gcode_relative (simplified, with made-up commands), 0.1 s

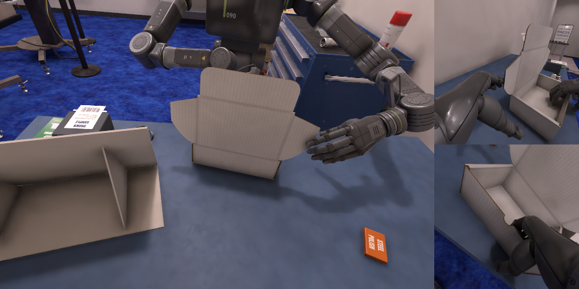R 435 47 19, -4 -1 -100, 93 37 -4, 57, tips 15 11 124, 21 83 125, 4 82 125, -13 84 122, -27 85 109. L 540 293 138, -16 -71 -68, -86 44 -26, 96, tips 15 12 123, 21 -106 124, 4 -106 125, -13 -107 122, -28 -105 102. Base. Camera 1017 109 503, -72 -11 -69, -23 97 8

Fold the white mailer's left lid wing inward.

T1 G91 G1 X-0.3 Y0.2 Z0.2 A0.0 B0.0 C0.0 S58.6
T2 G91 G1 X-9.9 Y-6.5 Z0.3
